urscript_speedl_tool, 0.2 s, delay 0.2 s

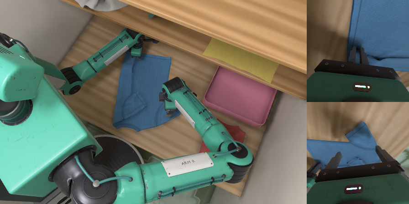R 34 1164 449, -10 99 10, 5 10 -99, 110. L -106 1240 739, 0 100 0, -15 -1 -99, 12. Base. Camera 1265, -2 93 36, 100 2 0

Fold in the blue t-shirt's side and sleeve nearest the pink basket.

speedl(in_tool([0.031, 0.014, 0.000, -0.05, 0.19, 0.06]), a=5) # right
rq_move(0) # right
speedl(in_tool([0.012, 0.001, -0.025, 0.00, 0.00, 0.00]), a=5) # left
rq_move(226) # left
set_base([0.000, 0.000, 0.00])
